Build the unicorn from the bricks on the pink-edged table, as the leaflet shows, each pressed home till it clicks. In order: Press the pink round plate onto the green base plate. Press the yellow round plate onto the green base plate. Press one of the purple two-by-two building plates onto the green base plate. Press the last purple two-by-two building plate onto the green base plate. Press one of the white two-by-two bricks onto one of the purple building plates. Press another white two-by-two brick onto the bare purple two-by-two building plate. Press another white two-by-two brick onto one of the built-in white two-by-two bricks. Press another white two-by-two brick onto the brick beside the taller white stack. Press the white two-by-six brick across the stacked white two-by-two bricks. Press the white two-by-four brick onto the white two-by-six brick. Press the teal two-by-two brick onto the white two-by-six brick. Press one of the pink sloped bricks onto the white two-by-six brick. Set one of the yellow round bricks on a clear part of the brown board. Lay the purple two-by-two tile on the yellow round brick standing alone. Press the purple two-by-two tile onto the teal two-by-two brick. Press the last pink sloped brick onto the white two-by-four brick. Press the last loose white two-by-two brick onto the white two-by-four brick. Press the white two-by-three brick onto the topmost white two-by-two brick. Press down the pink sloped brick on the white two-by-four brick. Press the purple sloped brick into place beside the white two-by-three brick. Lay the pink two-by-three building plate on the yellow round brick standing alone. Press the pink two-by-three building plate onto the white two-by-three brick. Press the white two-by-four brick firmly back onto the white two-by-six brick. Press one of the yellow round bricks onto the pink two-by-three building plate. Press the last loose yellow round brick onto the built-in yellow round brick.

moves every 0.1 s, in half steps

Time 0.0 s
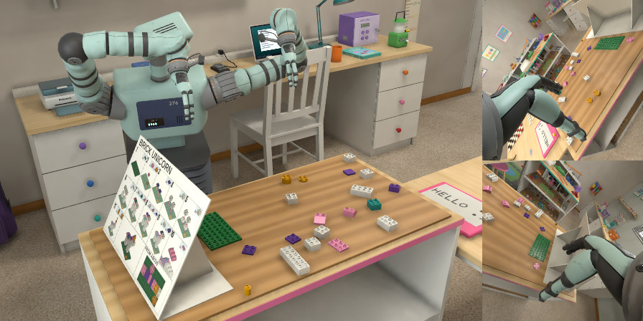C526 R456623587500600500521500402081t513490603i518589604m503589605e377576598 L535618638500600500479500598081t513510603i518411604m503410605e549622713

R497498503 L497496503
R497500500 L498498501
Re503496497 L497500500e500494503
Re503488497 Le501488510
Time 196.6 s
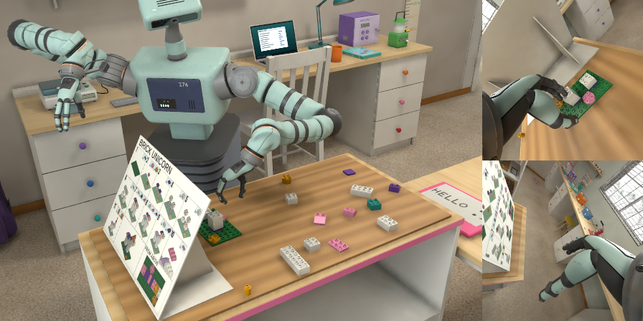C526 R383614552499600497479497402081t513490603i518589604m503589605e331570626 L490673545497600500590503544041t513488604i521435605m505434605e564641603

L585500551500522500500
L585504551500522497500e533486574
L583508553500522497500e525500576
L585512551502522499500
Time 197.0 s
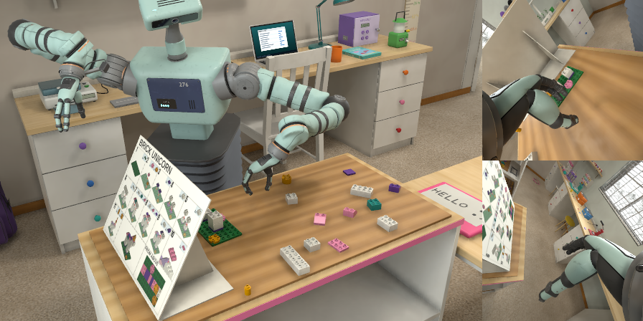C526 R383614552499600497479497402081t513490603i518589604m503589605e331570626 L508674556497600500596503529041t513488604i521434605m505434605e572638621

L585516551502520499500
L582518551499520498500
L573520546500516497500
L561520538500512497500
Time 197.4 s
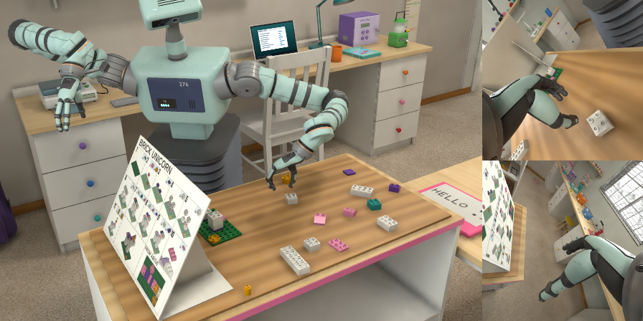C526 R383614552499600497479497402081t513490603i518589604m503589605e331570626 L526678566497600499599503515041t513488604i521434605m505434605e574639636

L540516526
L521512516502504499500
L509506508
hold
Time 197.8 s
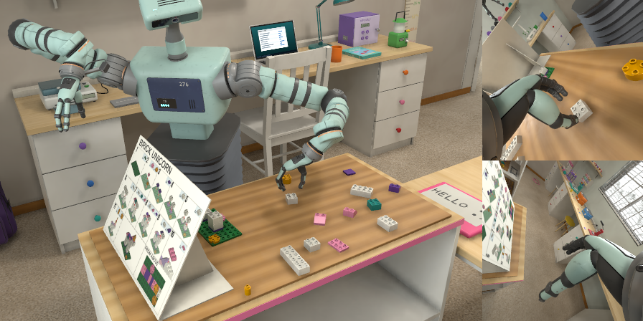C526 R383614552499600497479497402081t513490603i518589604m503589605e331570626 L532681570497600500599503512041t513488604i521434605m505434605e574640640

hold
hold
L500508506
L501522507500498500500
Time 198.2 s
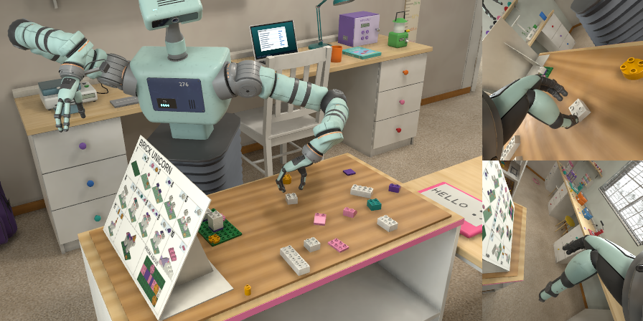C526 R383614552499600497479497402081t513490603i518589604m503589605e331570626 L532683570497600500599503512041t513488604i521434605m505434605e574640640

L501532507
L501536507499498498500
L501528504
L500516503
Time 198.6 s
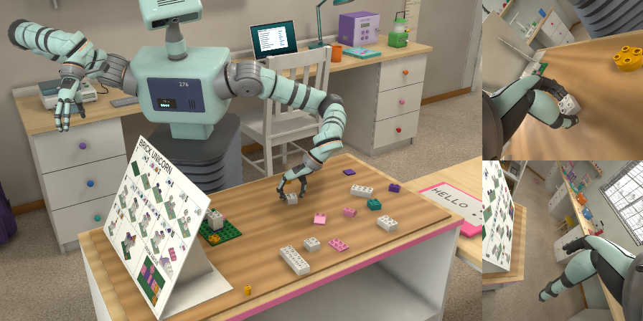C526 R383614552499600497479497402081t513490603i518589604m503589605e331570626 L533690571498600500599502513041t513488604i521434605m505434605e572645642

L498506501
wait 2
Lt500497500i499502500m500502500
Lt500491500i499508500m500508500
Lt500498500i500500501m501500500
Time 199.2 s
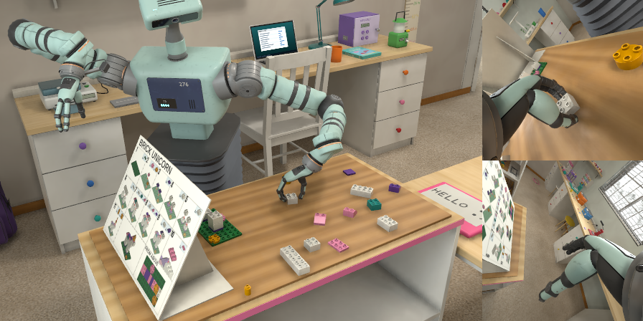C526 R383614552499600497479497402081t513490603i518589604m503589605e331570626 L533691571498600500599502513035t513485604i520437605m505437605e572646642

Lt500494499i500502500m500501500
Lt500497500i500503500m500503500
Li500505500
Lt500502500i500499500m500504500
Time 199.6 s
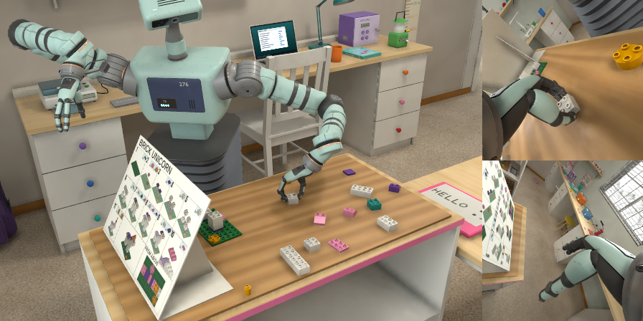C526 R383614552499600497479497402081t513490603i518589604m503589605e331570626 L533691571498600500599502513029t513481604i520440605m505439605e572646642

Lt500498500i500500499m500499500
Lt501493498i500502499m500501499
Lt501492499
Lt500494499i500503500
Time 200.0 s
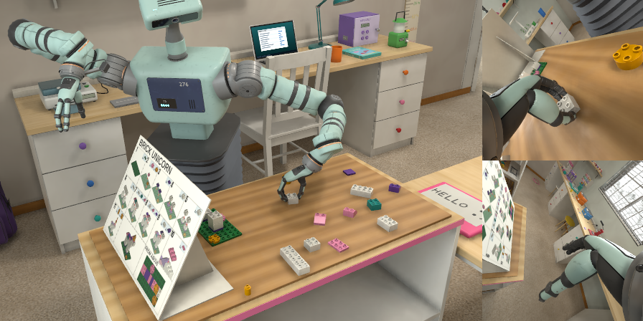C526 R383614552499600497479497402081t513490603i518589604m503589605e331570626 L533691571498600500599502513028t513480604i520439605m505439605e572646642

Lm500503500
Li499504500
L498492504
L500486503
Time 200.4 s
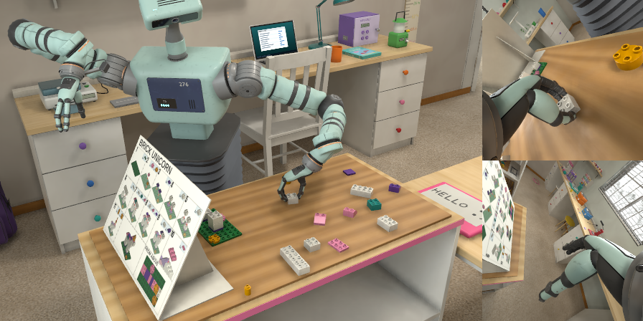C526 R383614552499600497479497402081t513490603i518589604m503589605e331570626 L533691571498600500599502513028t513480604i520440605m505439605e572645642

L498476501
L498466501
L500460503
L500458503e506484495
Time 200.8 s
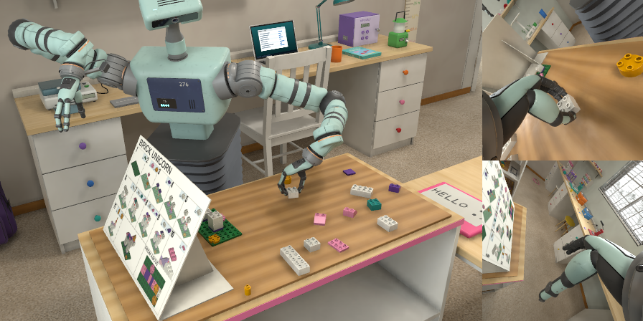C526 R383614552499600497479497402081t513490603i518589604m503589605e331570626 L533684571498600500599502513028t513480604i520440605m505439605e574641642

L498470501
L498482501
hold
hold
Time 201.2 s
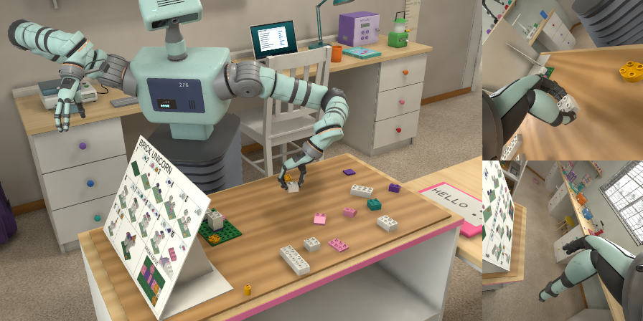C526 R383614552499600497479497402081t513490603i518589604m503589605e331570626 L533680571498600500599502513028t513480604i520440605m505439605e574640642

hold
L483492499500498500500
L464488491500496500500
L441484482500492500500
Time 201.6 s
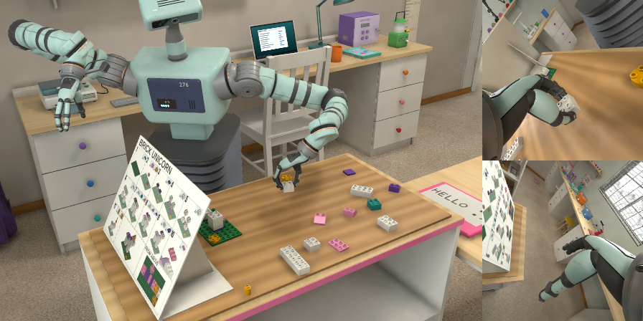C526 R383614552499600497479497402081t513490603i518589604m503589605e331570626 L527679569498600500599502515028t513480604i520440605m505439605e574640640

L418478477501486502500
L406476475500482503500
L403478472498480501500e491500437
L400480471500478503500
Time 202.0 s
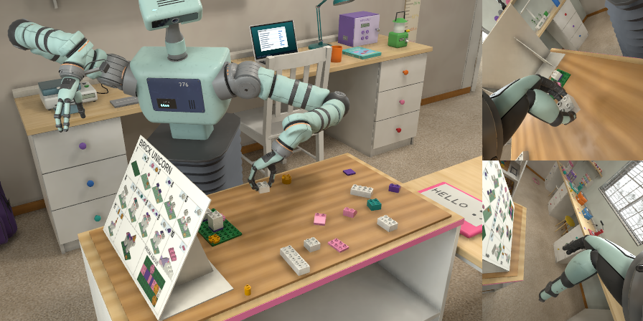C526 R383614552499600497479497402081t513490603i518589604m503589605e331570626 L507675563498600500596502529028t513480604i520440605m505439605e574638628

L400482471498478504500
L400486471498478504500e473512418
L399490470500478503500e462524412
L397494471497478503500e449534412
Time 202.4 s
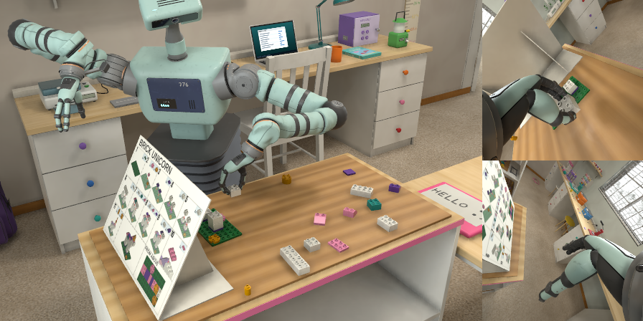C526 R383614552499600497479497402081t513490603i518589604m503589605e331570626 L485674556497600500590502545028t513480604i520440605m505439605e568639609

L399498473497480503500e441544417
L411504475498486504500e435546429
L428510480498490501500e442542447
L454512489498494501500
